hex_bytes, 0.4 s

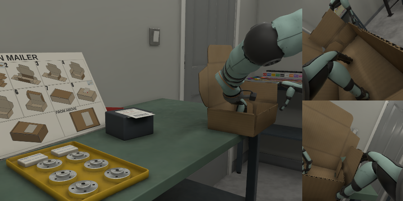R 467 191 1078, -64 75 19, -37 -51 78, 81, tips 12 -10 103, 18 90 104, 3 90 105. L 314 263 985, 1 100 4, -55 4 -84, 81, tips 12 11 102, 18 -88 105, 4 -89 105. Base. Camera 276, 0 18 98, 100 0 0

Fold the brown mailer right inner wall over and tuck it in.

92284C8F496995B46C00080080080080B7F08098008008008027FC7FF8008008001DE8008008008008008007F98047F3800800800
